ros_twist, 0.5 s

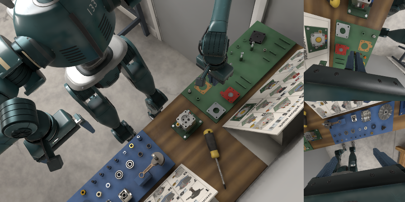R 348 -229 298, 0 0 -100, 0 -100 0, 110. L 426 227 107, 0 0 -100, -100 0 0, 6. Base. Camera 692 -94 888, -42 14 -89, 66 72 -20

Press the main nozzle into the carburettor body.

right_twist: {linear: {x: 0.000, y: 0.000, z: 0.000}, angular: {x: 0.00, y: 0.00, z: 0.00}}
right_gripper: {position: 0.110}
left_twist: {linear: {x: 0.034, y: -0.220, z: -0.004}, angular: {x: 0.00, y: 0.00, z: 0.00}}
left_gripper: {position: 0.000}
cmd_vel: {linear: {x: 0.000, y: 0.000}, angular: {z: 0.000}}
